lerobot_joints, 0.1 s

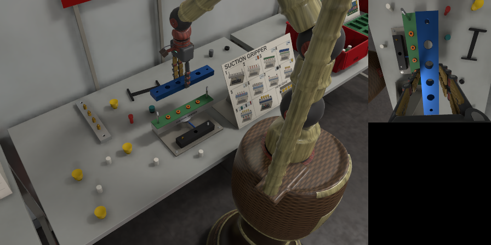R joints -4 3 32 99 -1 45 104, 535 31 205, 0 -2 -100, 99 -16 1, 49. Torso joints 284. Base. Camera -210 732 1018, 50 -47 -72, -69 -72 -1
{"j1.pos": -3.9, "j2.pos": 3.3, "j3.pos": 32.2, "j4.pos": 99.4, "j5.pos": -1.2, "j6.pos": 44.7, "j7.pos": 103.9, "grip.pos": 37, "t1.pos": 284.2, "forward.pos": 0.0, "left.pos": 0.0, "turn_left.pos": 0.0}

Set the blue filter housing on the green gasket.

{"j1.pos": -8.1, "j2.pos": -1.0, "j3.pos": 32.6, "j4.pos": 103.5, "j5.pos": -0.5, "j6.pos": 44.4, "j7.pos": 106.6, "grip.pos": 29, "t1.pos": 284.2, "forward.pos": 0.1, "left.pos": 0.1, "turn_left.pos": 0.0}
